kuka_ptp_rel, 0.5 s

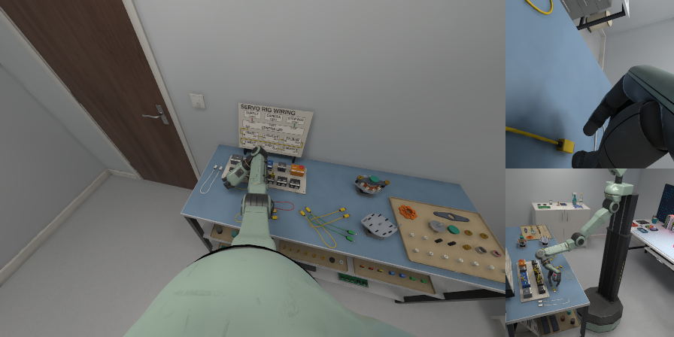R joints 11 42 42 47 -103 -156, 688 46 49, 37 43 -82, -73 68 3, 12, tips 19 34 149, 21 77 150, 8 53 89, -13 48 79. Torso joints 698. Base. Head -8 50. Camera 107 -10 854, 64 -9 -76, -13 -99 0

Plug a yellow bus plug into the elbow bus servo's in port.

PTP_REL {A1 -0.61, A2 4.46, A3 -13.87, A4 -1.22, A5 7.09, A6 -6.69}
